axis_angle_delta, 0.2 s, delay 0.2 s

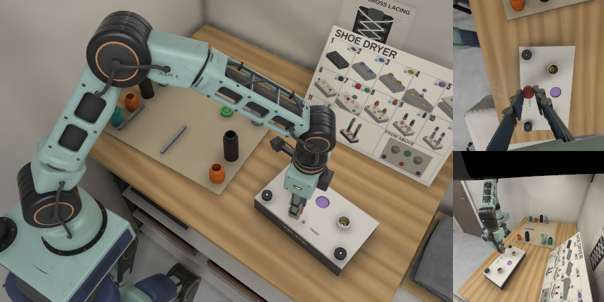R 335 -420 924, 0 0 -100, 100 1 0, 27. Base. Camera -115 -528 1746, 49 33 -81, 52 -86 -4

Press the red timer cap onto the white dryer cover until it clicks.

position: 0.0 -2.2 -0.3; rotation: -0.80 -0.16 0.57 0.2; gripper: 1.5
base: 0.0 0.0 0.0
